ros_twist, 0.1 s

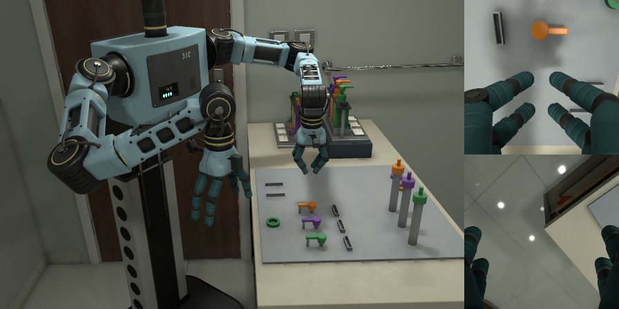R 471 -231 247, 0 0 -100, 0 100 0, 112, tips 19 -66 131, 19 66 131, -19 66 131, -19 -66 131. L 433 211 135, -1 0 -100, -78 -62 1, 14, tips 18 15 131, 19 -15 131, -19 -14 131, -19 15 131. Base. Camera 983 -803 720, -58 69 -43, 78 63 -4

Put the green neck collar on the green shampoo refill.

right_twist: {linear: {x: 0.000, y: 0.000, z: 0.000}, angular: {x: 0.00, y: 0.00, z: 0.00}}
right_gripper: {position: 0.112}
right_thumb: {thumb_x: 0.000, thumb_y: 0.000, thumb_z: 0.000}
right_index: {index_x: 0.000, index_y: 0.000, index_z: 0.000}
right_middle: {middle_x: 0.000, middle_y: 0.000, middle_z: 0.000}
right_ring: {ring_x: 0.000, ring_y: 0.000, ring_z: 0.000}
left_twist: {linear: {x: -0.039, y: -0.224, z: -0.063}, angular: {x: 0.00, y: 0.00, z: 0.00}}
left_gripper: {position: 0.014}
left_thumb: {thumb_x: 0.000, thumb_y: 0.000, thumb_z: 0.000}
left_index: {index_x: 0.000, index_y: 0.000, index_z: 0.000}
left_middle: {middle_x: 0.000, middle_y: 0.000, middle_z: 0.000}
left_ring: {ring_x: 0.000, ring_y: 0.000, ring_z: 0.000}
cmd_vel: {linear: {x: 0.000, y: 0.000}, angular: {z: 0.00}}
